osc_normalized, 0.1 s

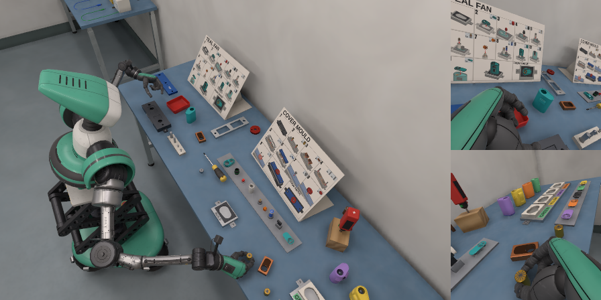R 434 -703 23, 76 23 -61, 28 -96 0, 8, tips 15 30 124, 15 61 126, 7 44 64, -10 41 57, -22 41 52. L 460 263 129, -6 -82 -57, -100 7 0, 30, tips 15 -16 125, 16 -78 125, 6 -44 74, -10 -40 66, -22 -39 60. Base. Camera 116 -1037 1237, 33 54 -77, 86 -51 1

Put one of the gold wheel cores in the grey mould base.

[0.001, -0.001, 0.002, 0.000, 0.000, 0.000, 1.00, 0.000, 0.000, 0.000, 0.000, 0.000, 0.000, 0.000, 0.000, 0.000, 0.000, 0.000, 0.000, 0.000, 0.000, 0.000, 0.000, 0.000, 0.000, 0.000, 0.000, 0.000, 0.37, 0.000, 0.000, 0.000, 0.000, 0.000, 0.000, 0.000, 0.000, 0.000, 0.000, 0.000, 0.000, 0.000, 0.000, 0.000, 0.000, 0.000, 0.000]
